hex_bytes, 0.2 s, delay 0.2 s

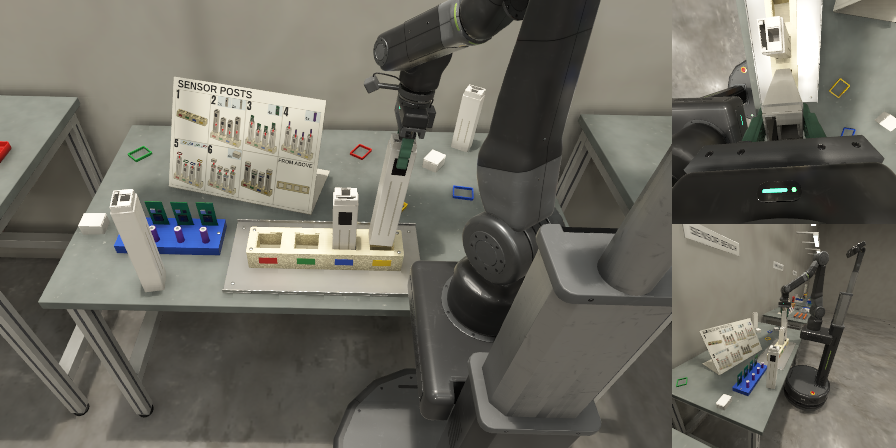R 146 625 806, -11 99 -12, -1 12 99, 45. Base. Camera 926, 1 72 70, 100 -2 0

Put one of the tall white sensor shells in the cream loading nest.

7DE80181D800800800B18800800800
